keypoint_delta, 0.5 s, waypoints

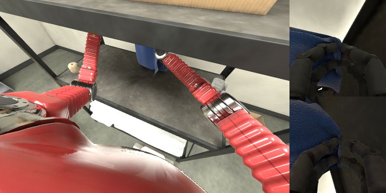R 60 159 644, -13 -47 87, 8 -88 -47, 0, tips 20 -5 147, 18 11 146, -18 9 144, -18 -8 146. L -67 194 732, 77 -8 64, -25 -95 18, 1, tips 16 10 147, 18 -7 143, -18 -5 143, -18 10 147. Head 25 54. Camera 1436, 0 81 58, 100 0 0

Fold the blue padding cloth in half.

R500500499501499500501499500t498533476i500457470m500462474r500541469 L500500499500504499498495501t502467479i500538474m500536473r500457467
